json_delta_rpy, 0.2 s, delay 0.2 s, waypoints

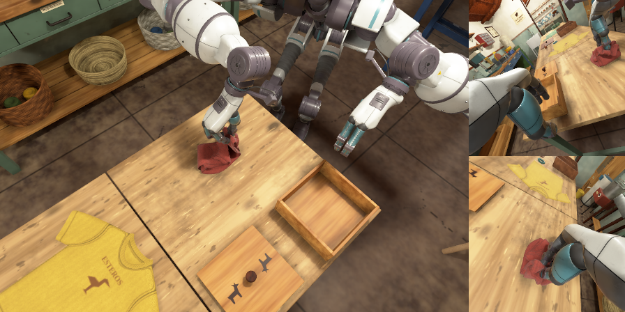R 802 -58 83, -16 10 -98, 82 -54 -19, 1, tips 20 43 154, 32 63 154, 6 65 155. L 683 270 138, 17 -4 -98, -96 21 -17, 60, tips 21 -18 153, 30 -98 154, 6 -98 154. Camera 1263 168 855, -46 -19 -87, -45 89 4

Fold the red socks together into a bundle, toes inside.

{"right": {"position": {"x": 11.9, "y": -8.5, "z": 0.2}, "rotation": {"roll": 1.5, "pitch": 2.2, "yaw": -4.0}, "grip": 0.00, "thumb": {"thumb_x": 5.1, "thumb_y": 30.5, "thumb_z": -11.7}, "index": {"index_x": -3.4, "index_y": -16.6, "index_z": -7.9}, "middle": {"middle_x": 0.7, "middle_y": -10.1, "middle_z": -5.1}}, "left": {"position": {"x": 0.1, "y": 0.2, "z": -0.2}, "thumb": {"thumb_x": 0.8, "thumb_y": 0.5, "thumb_z": 0.0}, "index": {"index_x": -0.2, "index_y": -0.1, "index_z": 0.0}, "middle": {"middle_x": -0.1, "middle_y": -0.1, "middle_z": 0.3}}}
